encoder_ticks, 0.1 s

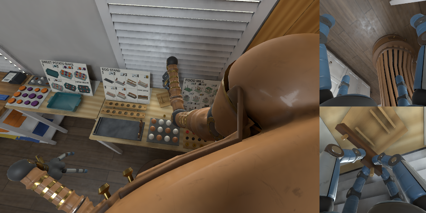R joints 16 21 14 82 -5 -103 -12, 629 -508 108, -1 0 -100, 95 -30 -1, 50, tips 0 -35 178, 12 0 178, 1 34 178, -13 0 178. L joints -3 -6 27 119 3 -113 127, 435 417 131, 0 0 -100, 86 -50 0, 195, tips 0 110 179, 110 0 179, 0 -110 179, -110 0 179. Torso joints 563. Base. Camera 91 -38 991, 42 -28 -86, -56 -83 0
2230,2291,2205,2986,1990,872,1907,50,0,-35,178,12,0,178,1,34,178,-13,0,178,2018,1976,2356,3398,2086,763,3491,195,0,110,179,110,0,179,0,-110,179,-110,0,179,563,0,0,2048

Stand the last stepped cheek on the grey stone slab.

2228,2291,2204,3005,1990,852,1909,35,0,-11,166,-21,0,152,0,-1,159,23,0,151,2018,1975,2356,3398,2086,763,3491,195,0,110,179,110,0,179,0,-110,179,-110,0,179,563,0,0,2048
